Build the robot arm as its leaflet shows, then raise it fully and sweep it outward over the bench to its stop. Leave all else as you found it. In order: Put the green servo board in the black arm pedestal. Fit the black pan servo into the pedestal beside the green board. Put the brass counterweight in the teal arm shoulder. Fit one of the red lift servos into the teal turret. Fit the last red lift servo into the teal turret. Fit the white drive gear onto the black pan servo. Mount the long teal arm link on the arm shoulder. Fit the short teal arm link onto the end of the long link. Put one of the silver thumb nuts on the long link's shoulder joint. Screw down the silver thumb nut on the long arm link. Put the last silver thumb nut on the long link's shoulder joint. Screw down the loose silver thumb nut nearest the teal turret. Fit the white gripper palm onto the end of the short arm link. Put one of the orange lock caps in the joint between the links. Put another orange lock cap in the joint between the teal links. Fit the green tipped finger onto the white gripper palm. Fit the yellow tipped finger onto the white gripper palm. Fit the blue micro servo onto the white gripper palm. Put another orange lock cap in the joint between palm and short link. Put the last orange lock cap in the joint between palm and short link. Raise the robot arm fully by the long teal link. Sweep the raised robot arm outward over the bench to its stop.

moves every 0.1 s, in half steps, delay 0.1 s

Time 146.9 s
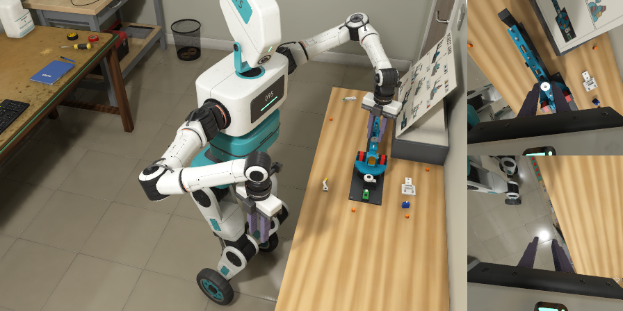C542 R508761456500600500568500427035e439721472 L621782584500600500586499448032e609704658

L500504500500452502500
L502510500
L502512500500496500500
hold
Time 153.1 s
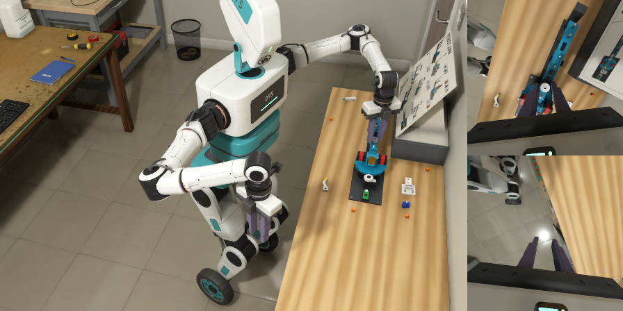C542 R508761456500600500568500427035e439721472 L621784584500600500597500526031e612716659

L500496500500438500500
L500500500500414500500e498490500
L500500500500396500500
L500500500500388500500
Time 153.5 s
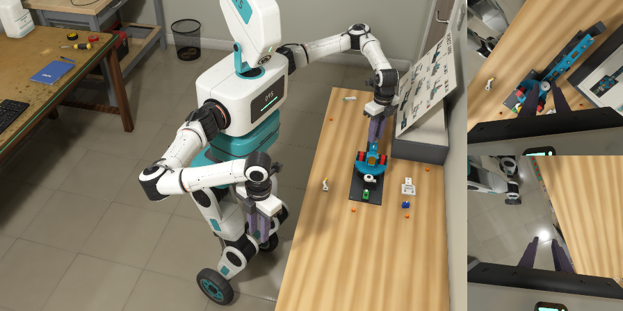C542 R508761456500600500568500427035e439721472 L621782584500600500578500563031e612715658

L500502502500386500500e498490500
L500500500500388500500
L500500500500388500500
L500500500500386500500
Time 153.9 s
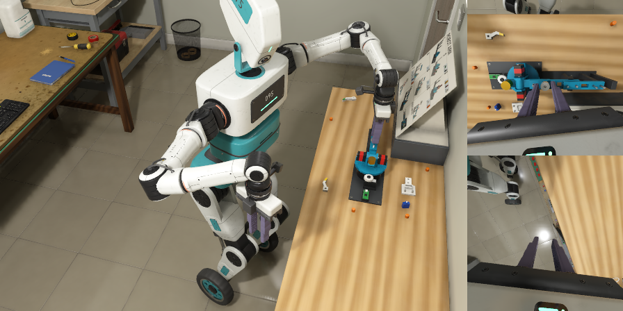C542 R508761456500600500568500427035e439721472 L621782584500600500504500600031e611713658

L500500500500386500500e498492500
L498500500500388500500
L500500500498388500500
L500502500498388500500e498492500
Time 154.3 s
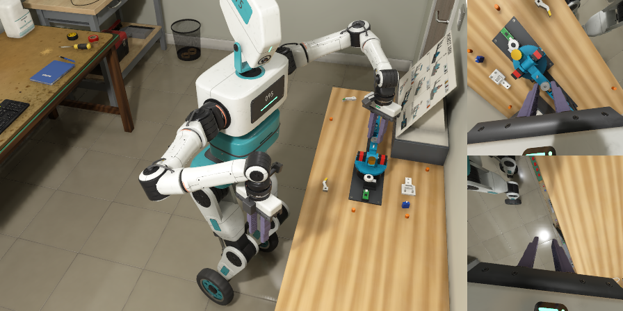C542 R507761456500600500568500427035e439721472 L621782584500600501427500569031e611712658

L500502500500386500500
L500500500500386500500
L500500500500388500500e498492500
L500498500500388500500
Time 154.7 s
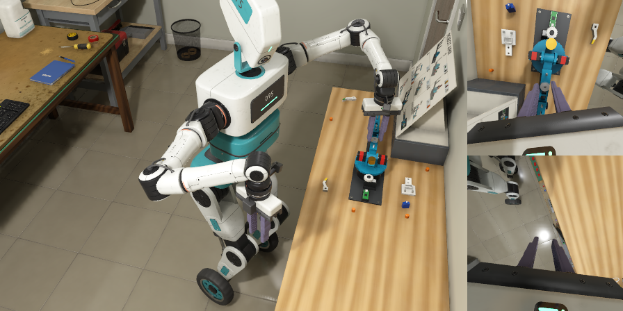C542 R507761456500600500568500427035e439721472 L621783584500600500401500490031e611710658

L500498500500386500500
L500500500500386500500e496486500
L500500500500392500500
L500500500500412500500
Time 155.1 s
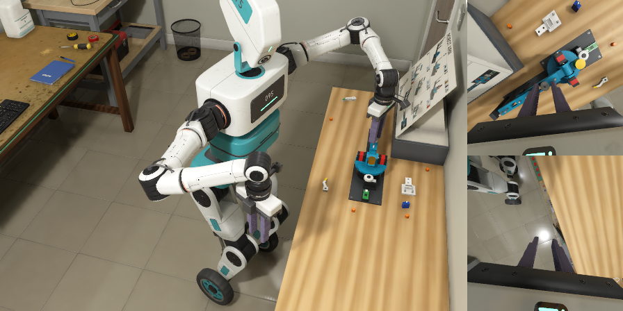C542 R508761456500600500568500427035e439721472 L621783584500600500443500418031e610708658

L500502500500436500500
L500508502500466500500
L500512502
L500510502500498500500
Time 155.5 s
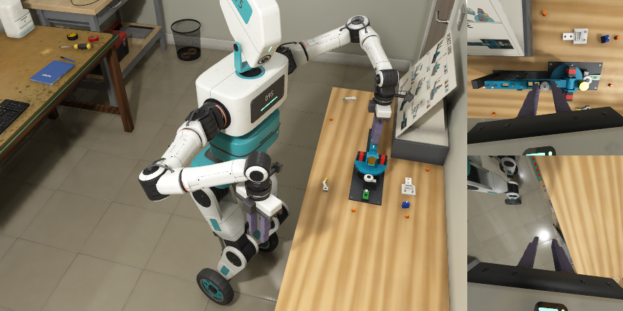C542 R507761456500600500568500427035e439721472 L621783584500600500489500401031e610707658

hold
hold
hold
L500500498500500500469
hold
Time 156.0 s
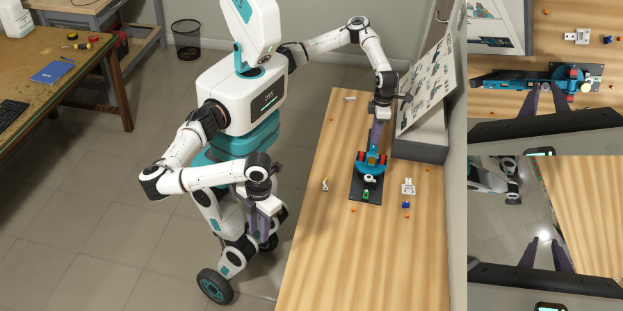C542 R507761456500600500568500427035e439721472 L621784584500600500490500401031e610708658

hold
hold
hold
hold
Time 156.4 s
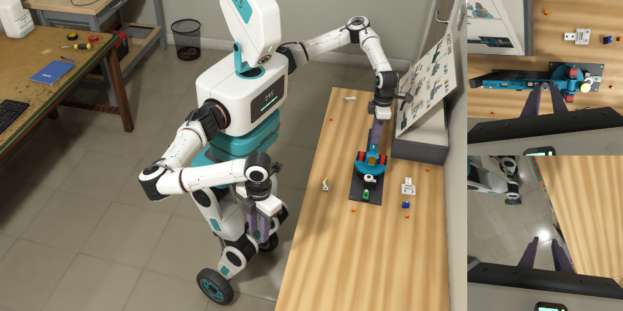C542 R507761456500600500568500427035e439721472 L621784584500600500490500401024e610708658

L502500500500518500500
L502500500500546498500
L502500500500574498500e500500500
L500500500500598500500
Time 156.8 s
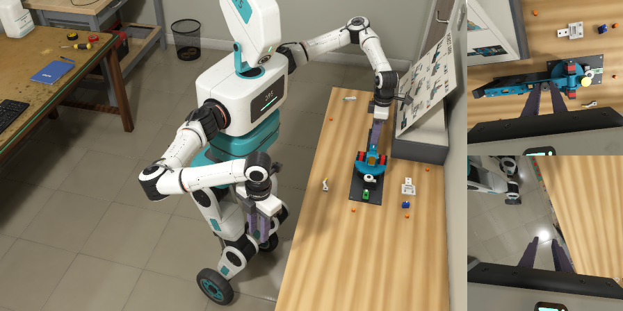C542 R507761456500600500568500427035e439721472 L621784584500600500467500406024e610708658

L500500500500610500500
L500498500500612500500
L500498500500612500500e500502500
L500498500500612500500
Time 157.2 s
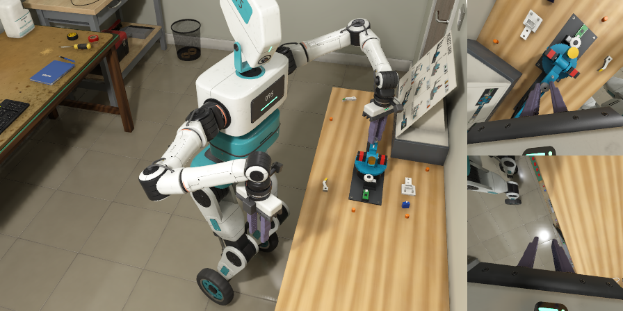C542 R508761456500600500568500427035e439721472 L621785584500600500408500460024e611710658

L500498500500614500500
L500498498500614500500
L500498498500612500500
L500498498500612500500e500502502
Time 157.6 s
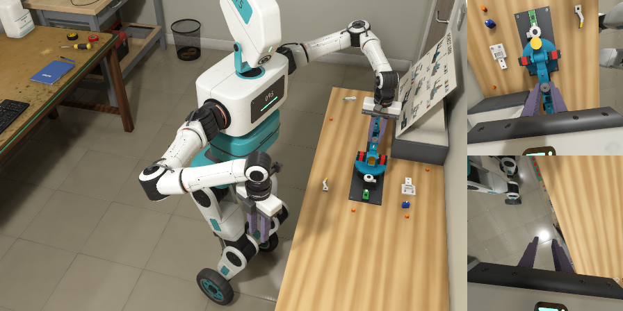C542 R508761456500600500568500427035e439721472 L621785584500600500410499543024e611712658

L500498500500614500500
L500498500500614500500
L498498500498612500500
L498498500498612500500e500502502
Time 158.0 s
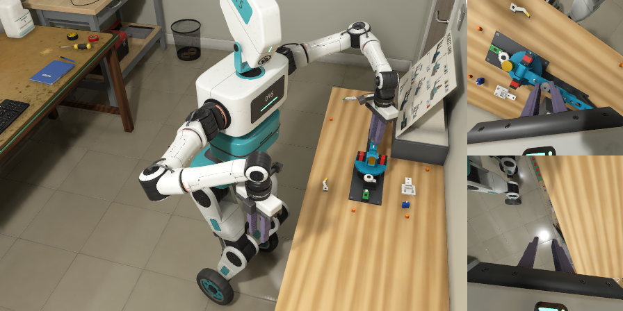C542 R508761456500600500568500427035e439721472 L621785584500600500473499596024e611713658

L498498500500614500500
L498498500500614500500
L498498500500612500500
L498498500500614500500e500502500
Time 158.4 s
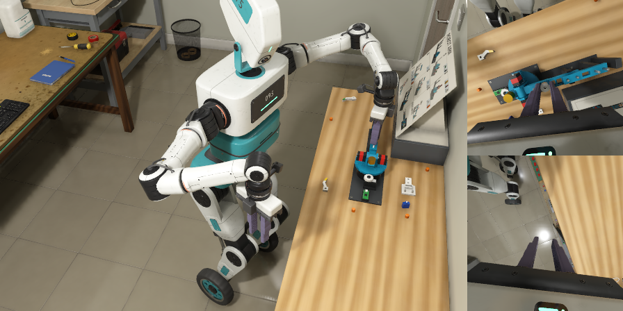C542 R508761456500600500568500427035e439721472 L621785584500600500555500584024e612715658

L500498500500602500500
L500500498500578500500
L500500498500550500500
L498500500500522500500
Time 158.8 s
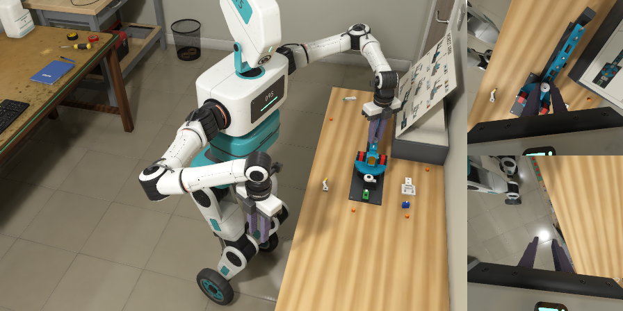C542 R508761456500600500568500427035e439721472 L621784584500600500595500532024e612716659

hold
L498500500500504500500
hold
hold
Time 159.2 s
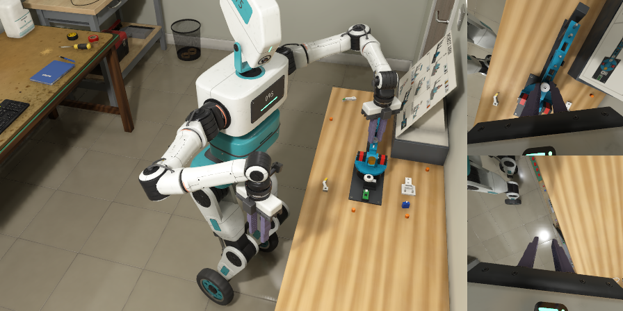C542 R508761456500600500568500427035e439721472 L621784584500600500596500527024e612716659

L498500500500502500514
L498500500500502500508
hold
hold
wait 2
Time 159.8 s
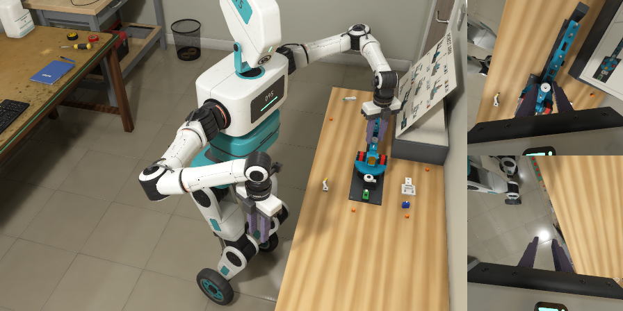C542 R507761456500600500568500427035e439721472 L621784584500600500596500527032e612716659

hold
hold
L502492500
L502480500
L503464506500496500500
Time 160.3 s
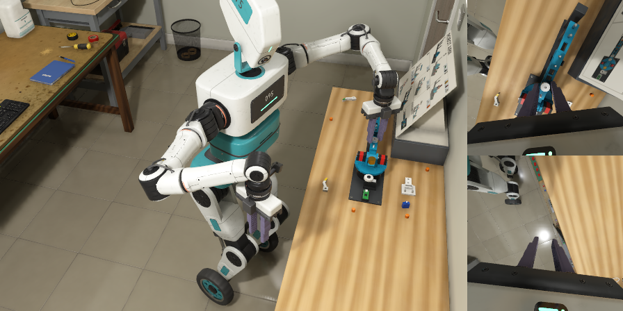C542 R507761456500600500568500427035e439721472 L621783584500600500596500526032e612716659

L506452517500490500500
L512452531500470500500
L515466541500442500500e488484532
L513482543500422500500
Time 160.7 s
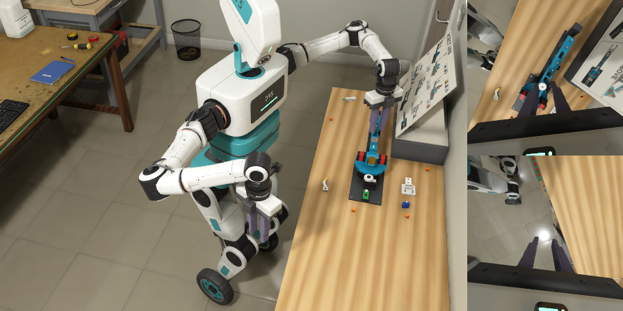C542 R507761456500600500568500427035e439721472 L623774589500600500591500542032e611713662

L512492539500416502500
L512496537502414502500
L512498535502414500500
L512500535500414500500
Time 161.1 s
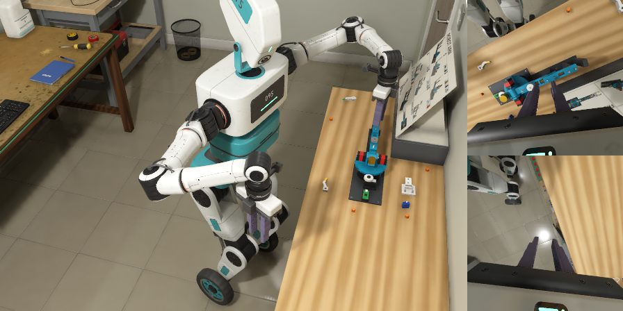C542 R508761456500600500568500427035e439721472 L625772597500600500547500588032e608713669

L512502537500414500500e487502530
L514502539500414500500e487502528
L515504541500414500500e486506532
L513506543500416500500
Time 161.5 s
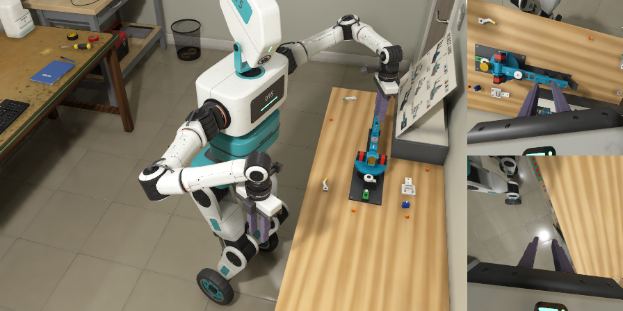C542 R507761456500600500568500427035e439721472 L628772606500600500484500599032e605714676

L513506545500416500500
L515506545500414500500
L517506546500414500500
L517508546502414500500
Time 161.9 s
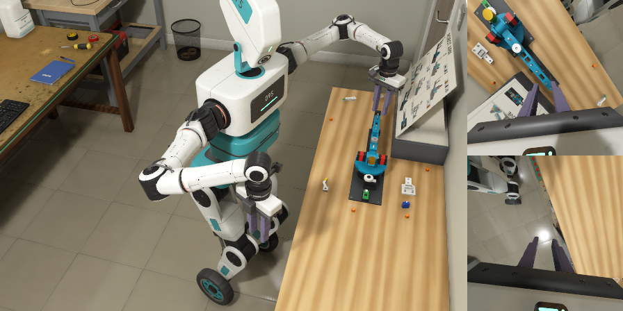C542 R507761456500600500568500427035e439721472 L631774615500600499427500569032e602717683

L517510546502414500500
L517510546500414500500
L517510546500416500500
L517512546500416500500
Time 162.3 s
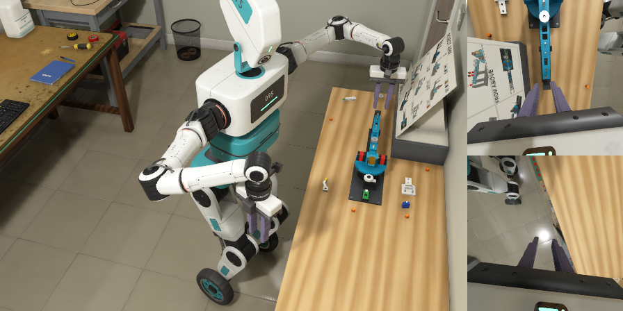C542 R507761456500600500568500427035e439721472 L635776626500600500401500510032e598721689

L515512547500414500500
L512510537500434500500
L506504519500468500500
hold
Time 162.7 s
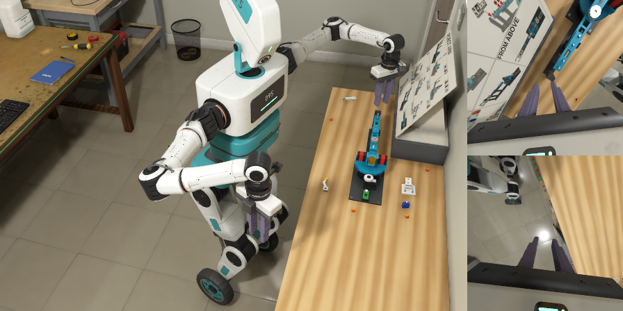C542 R507761456500600500568500427035e439721472 L638778634500600499409499458032e594724694

hold
hold
L506506521502466500500
L513512543500428500500
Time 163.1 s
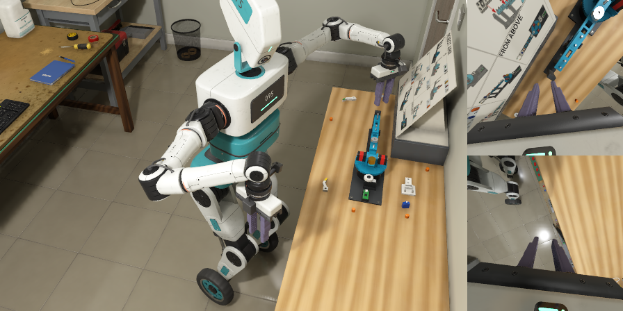C542 R507761456500600500568500427035e439721472 L638778635500600500411500454032e594724694

L518514552500414500500
L520514552500414500500
L518516548500416500500
L518514548500416500500
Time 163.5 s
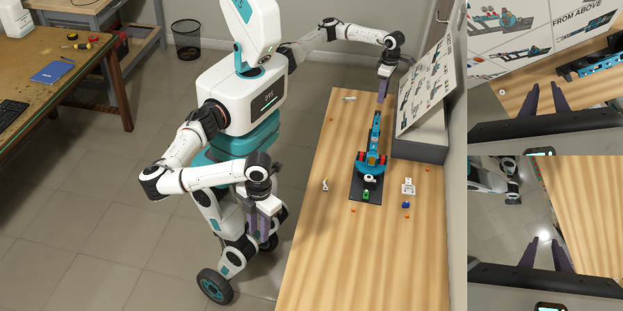C542 R508761456500600500568500427035e439721472 L642781646500600499456499410032e590727698

L518514548502414500500
L517514546502414500500
L515516545500416500500
L515518545500416500500e487514512
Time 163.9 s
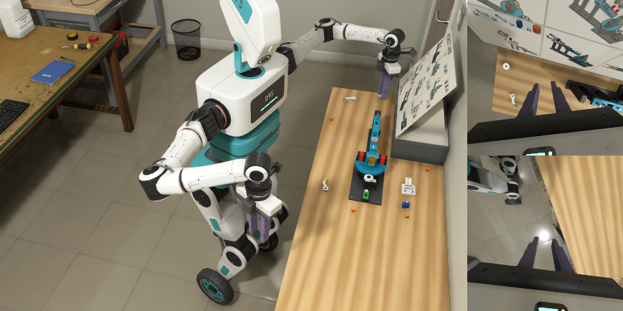C542 R508761456500600500568500427035e439721472 L646784657500600500520500402032e587729701

Re502506498 L515516543502414500500e489514509
L513516543502414500500e487510508
L515516543500414498500e491504505
L515518545500414500500e492504503
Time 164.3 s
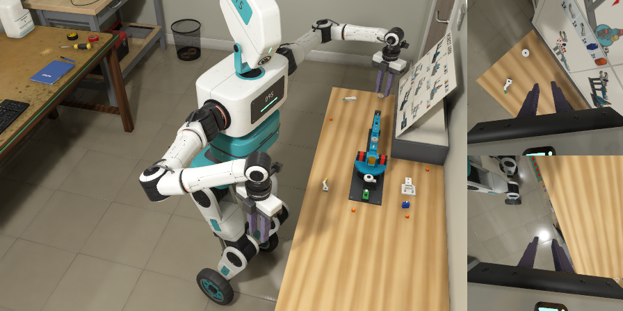C542 R508761456500600500568500427035e439721472 L648788666500600500575500434032e584732703

L515516541500416500500e494506503
L514516539502416500500e496504502
L514516539502414500500e496502502
L512516537500414500500e496504502
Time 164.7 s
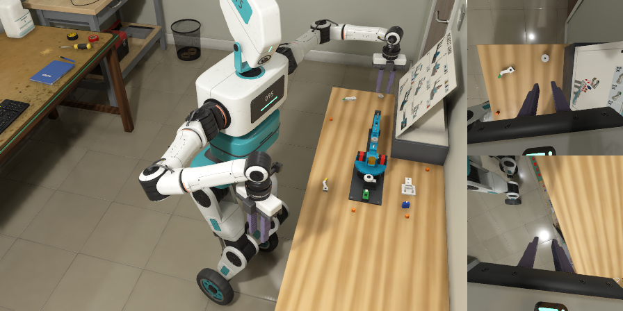C542 R507761456500600500568500427035e439721472 L652792675500600500600500493032e583733704

L512520539500416500500
L515520543500418500500
L515522545502430500500
L515522543502446500500
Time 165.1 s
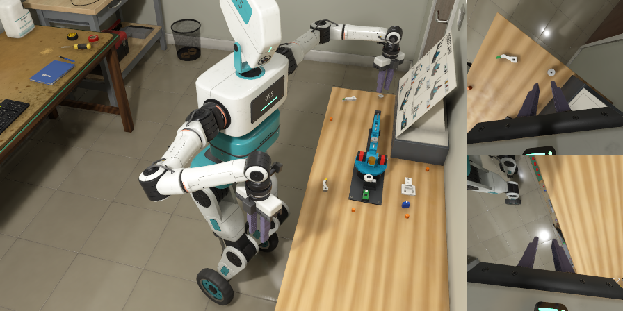C542 R507761456500600500568500427035e439721472 L654796684500600499585501553032e582733704

L512524533500468500500
L509524523
L506520513
L502512504
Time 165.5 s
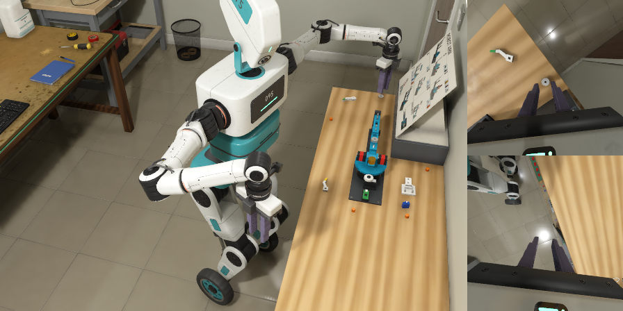C542 R507761456500600500568500427035e439721472 L656801691499600500572501569032e583732704

L500506500
hold
hold
hold
L498514498502500500510
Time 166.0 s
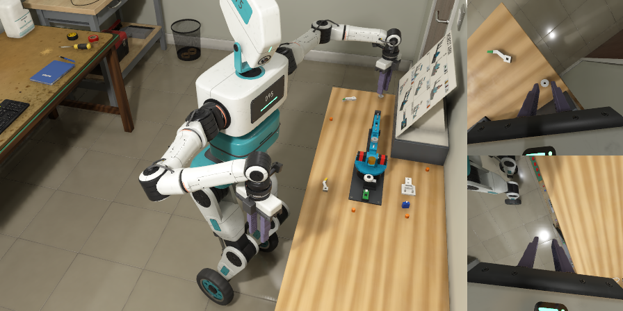C542 R507761456500600500568500427035e439721472 L657802691500600500573500569032e583732704

L498528498
L498534500
L498530502
L498522502
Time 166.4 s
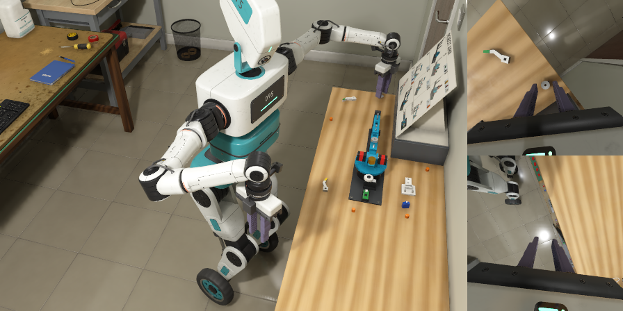C542 R507761456500600500568500427035e439721472 L656807691500600501573500569042e583732704

L500512500
hold
L500502500
hold
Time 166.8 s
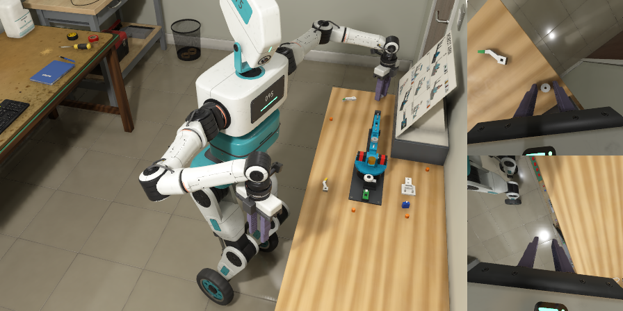C542 R507761456500600500568500427035e439721472 L656811691500600501573500569042e583732704

hold
L500500500500500500460
L500500500500500500460
L500500500500500500460
L500500500500500500460
hold
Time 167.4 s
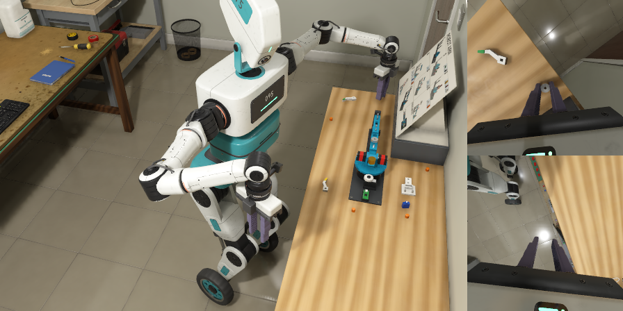C542 R507761456500600500568500427035e439721472 L656811691500600501573500569022e583732704

hold
L500498500
L500488500
L500476500
L500468500
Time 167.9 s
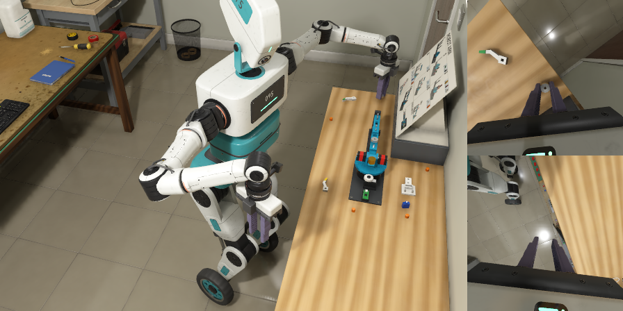C542 R508761456500600500568500427035e439721472 L656809691500600501573500569022e583733704

L502466500
L502474500
L500484500
L500492500
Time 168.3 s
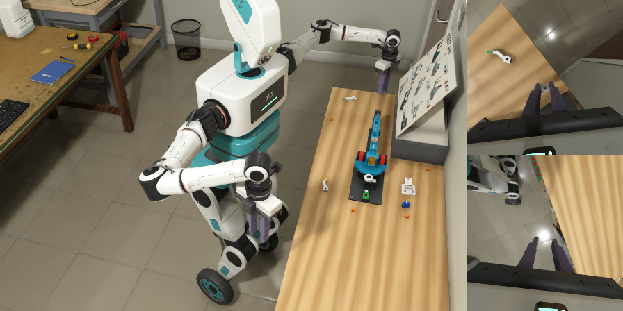C542 R507761456500600500568500427035e439721472 L656803691500600500573500569022e582732704

hold
hold
hold
L498488496
L495474489500502500500
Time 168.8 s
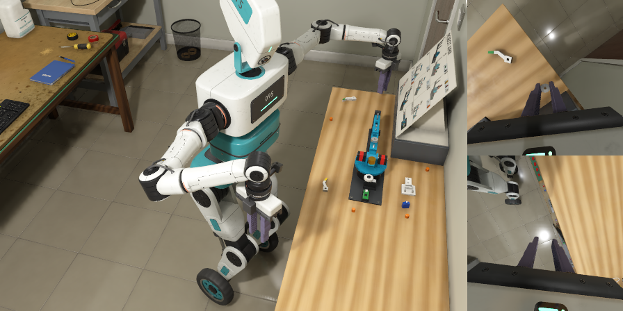C542 R507761456500600500568500427035e439721472 L656802691500600501573500569022e582732704

L491462471500514500500
L485458453500532500500
L477458438500556500500
L472460429498576502500
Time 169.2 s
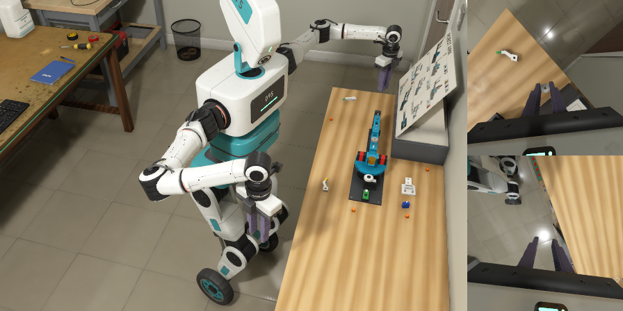C542 R507761456500600500568500427035e439721472 L654795685500600501580499560022e582732705

L471464423498586502500
L473468419500588502500
L472470417500586500500
L470472413498586502500
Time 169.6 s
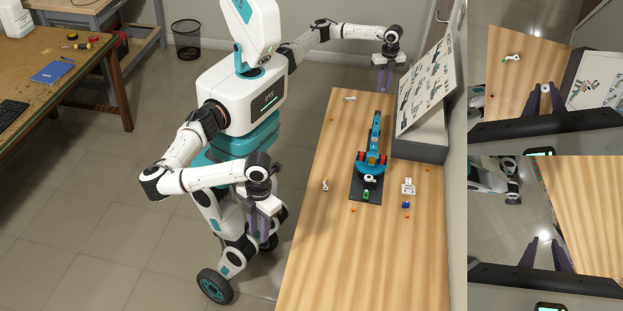C542 R507761456500600500568500427035e439721472 L648787669500600501600500502022e583731704

L469472409498586502500
L469472405500586500500
L469472401500586500500
L466472397498586502500e537472457
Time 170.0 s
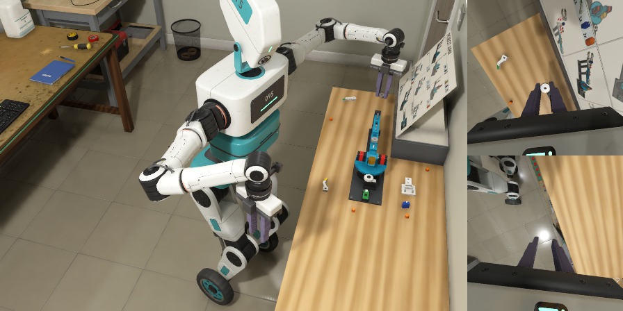C542 R508761456500600500568500427035e439721472 L642780649501600501580500440022e589728699

L466476395498586502500e541468453
L468478395498586500500e540466447
L468484397500588500500
L471484401498588500500
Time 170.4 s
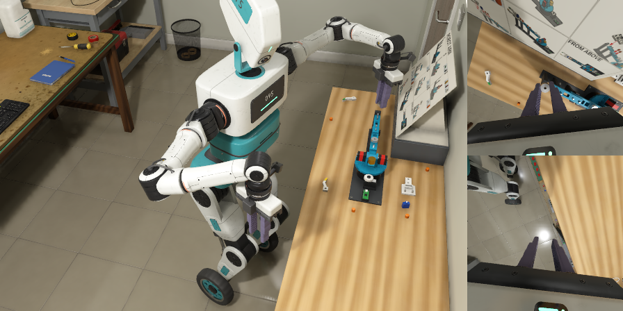C542 R507762456500600500568500427035e439721472 L635775626500600501526501403022e598722689

L469488405498586500500
L467492409498586500500
L468494413498586500500
L470498417500586500500
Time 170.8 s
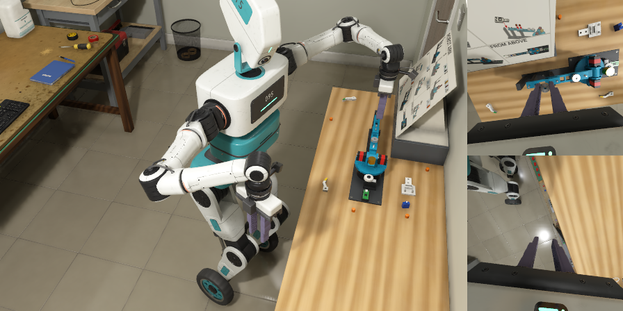C542 R508761456500600500568500427035e439721472 L629772604501600501461501408022e606716675

L471500419500586500500
L471506421498582502500e517486436
L473516425498564502500
L476524434498542500500
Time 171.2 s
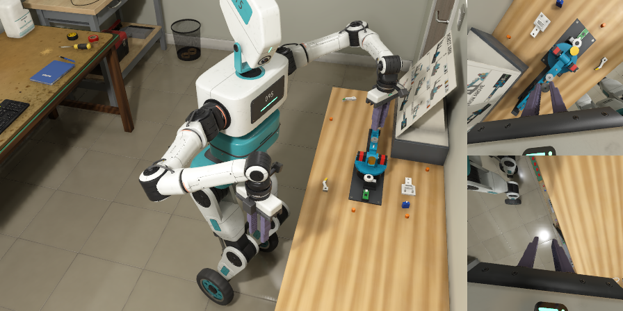C542 R508761456500600500568500427035e439721472 L622772586500600501413500450022e611713660

L485530457498522498500
L494530481
L499522494
L500514498
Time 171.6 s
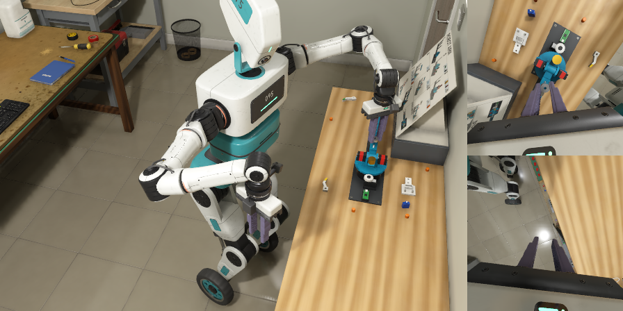C542 R507761456500600500568500427035e439721472 L619778576501600500405501469022e613714651

L500506500
hold
hold
L502502500
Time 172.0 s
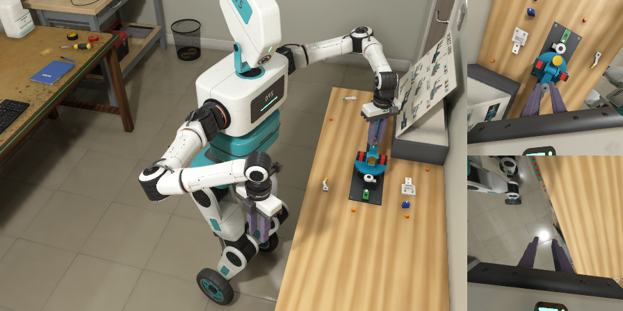C542 R507761456500600500568500427035e439721472 L619780576501600500405500469022e613715651

L502506500
L502510500
L500510500
L500510500
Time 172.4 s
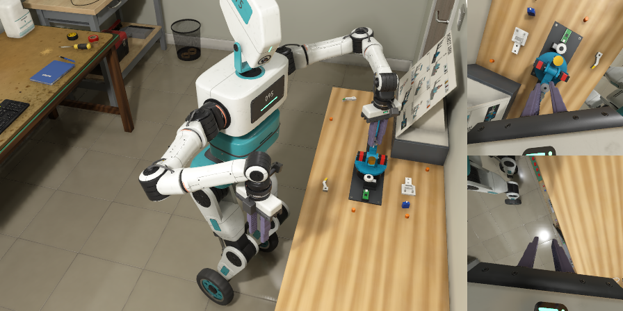C542 R507761456500600500568500427035e439721472 L619782576501600500405500469022e613716651

L502510500
hold
L500502500
hold
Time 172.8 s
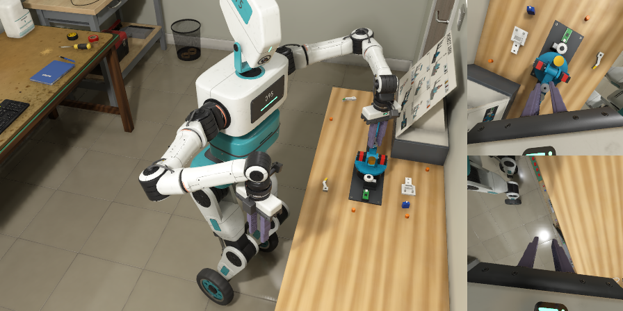C542 R507761456500600500568500427035e439721472 L619783576500600500405500469022e613716651

hold
L500504500
L500506500500504500500
L500506500500528500500
L500504500502556500500
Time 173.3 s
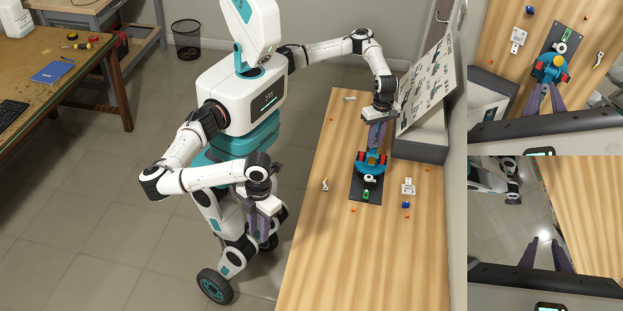C542 R507761456500600500568500427035e439721472 L619784576500600500404500472022e613717651

L500504500502580500500
L500504500500596500500e500502500
L500506500500602500500
L500506502500600500500
